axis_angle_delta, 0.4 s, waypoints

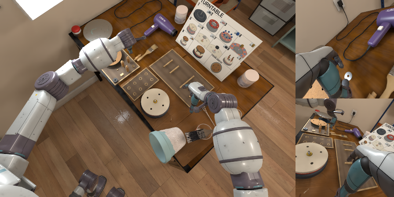R 849 -210 854, -12 13 -98, 74 68 0, 85, tips 21 -14 152, 21 130 153, 9 54 93. L 1013 295 777, 0 0 -100, -61 -79 0, 25, tips 24 -27 134, 25 -90 135, 8 -54 93. Base. Camera 481 -184 1695, 29 18 -94, 51 -86 -1

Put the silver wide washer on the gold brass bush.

right position: 0.0 0.0 0.0; gripper: 8.5; thumb: 0.0 0.0 0.1; index: 0.0 0.0 0.0; middle: 0.0 0.0 0.0
left position: 0.1 0.0 -1.0; gripper: 2.4; thumb: 0.0 0.0 0.0; index: 0.0 0.0 0.0; middle: 0.0 0.0 0.0
base: 0.0 0.0 0.0
